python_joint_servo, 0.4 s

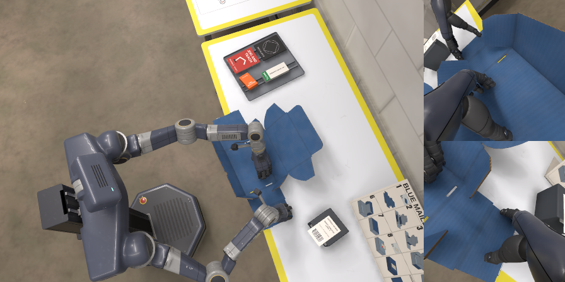R joints 35 72 -68 67 57 -83 23, 605 -225 827, -29 -2 -96, 95 6 -29, 95, tips 12 27 127, 24 131 110, 7 142 112, -15 129 111, -33 114 95. L joints -3 79 -53 22 82 -83 -73, 628 3 822, -1 10 -99, 4 99 10, 89, tips 15 6 124, 21 -99 126, 7 -99 124, -13 -99 121, -32 -97 107. Torso joints 465. Base. Camera 446 -359 2353, 1 34 -94, 94 -32 -10
right.servo_j([0.612, 1.265, -1.194, 1.176, 1.000, -1.456, 0.393])
right.gripper.move(0.095)
right.move_thumb(0.012, 0.027, 0.127)
right.move_index(0.024, 0.131, 0.110)
right.move_middle(0.007, 0.142, 0.112)
right.move_ring(-0.015, 0.129, 0.111)
right.move_little(-0.033, 0.114, 0.095)
left.servo_j([-0.046, 1.375, -0.931, 0.387, 1.429, -1.457, -1.266])
left.gripper.move(0.089)
left.move_thumb(0.015, 0.006, 0.124)
left.move_index(0.021, -0.099, 0.126)
left.move_middle(0.007, -0.099, 0.124)
left.move_ring(-0.013, -0.099, 0.121)
left.move_little(-0.032, -0.097, 0.107)
torso.move(0.465)
base.move(0.000, 0.000, 0.000)

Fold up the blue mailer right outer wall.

right.servo_j([0.630, 1.251, -1.201, 1.203, 1.010, -1.498, 0.404])
right.gripper.move(0.079)
right.move_thumb(0.013, 0.025, 0.128)
right.move_index(0.023, 0.128, 0.111)
right.move_middle(0.006, 0.128, 0.121)
right.move_little(-0.033, 0.116, 0.093)
left.servo_j([-0.054, 1.379, -0.934, 0.375, 1.426, -1.459, -1.268])
left.gripper.move(0.092)
left.move_thumb(0.015, 0.005, 0.124)
left.move_index(0.021, -0.102, 0.124)
left.move_middle(0.003, -0.100, 0.125)
left.move_ring(-0.013, -0.100, 0.122)
left.move_little(-0.032, -0.098, 0.105)
